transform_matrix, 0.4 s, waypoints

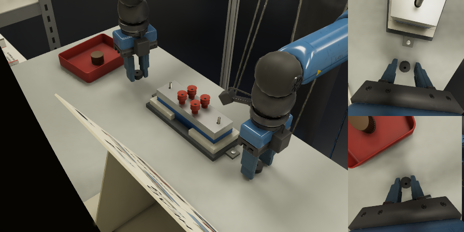R 442 -192 33, 0 0 -100, -98 22 0, 27. L 445 197 16, 0 0 -100, -100 4 0, 46. Base. Camera 920 455 608, -51 -54 -67, -73 68 1
right matrix: -0.216 -0.976 0.004 0.442 -0.976 0.216 0.002 -0.192 -0.003 -0.003 -1.000 0.033; gripper: 0.027
left matrix: -0.036 -0.999 0.003 0.445 -0.999 0.036 0.001 0.197 -0.002 -0.003 -1.000 0.016; gripper: 0.046
base: 0.000 0.000 0.000

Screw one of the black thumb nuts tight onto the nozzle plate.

right matrix: -0.216 -0.976 0.003 0.441 -0.976 0.216 0.002 -0.183 -0.002 -0.002 -1.000 0.105; gripper: 0.000
